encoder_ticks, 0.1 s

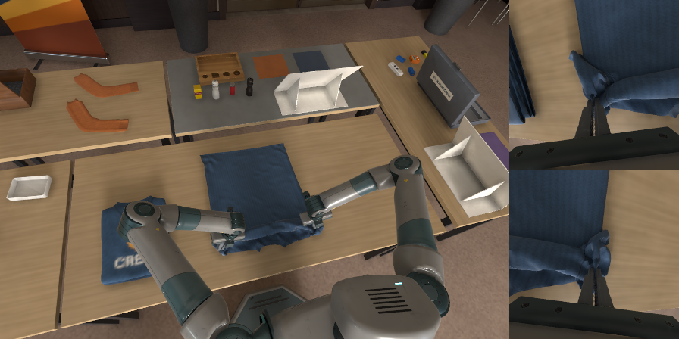R joints 83 34 -124 121 -113 77 -87, 435 -231 36, -4 -26 -97, 1 -97 26, 4. L joints 85 32 -126 120 -112 74 -85, 435 222 36, -4 26 -97, -2 -97 -26, 4. Torso joints 785. Base. Camera 129 231 1253, 47 -18 -86, -24 -97 7
2997,2435,642,3419,766,2919,1063,4,3019,2407,612,3415,778,2893,1079,4,785,0,0,2048

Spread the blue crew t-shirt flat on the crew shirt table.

2985,2452,625,3473,713,2932,1116,0,2989,2433,617,3471,715,2927,1131,0,785,0,0,2048
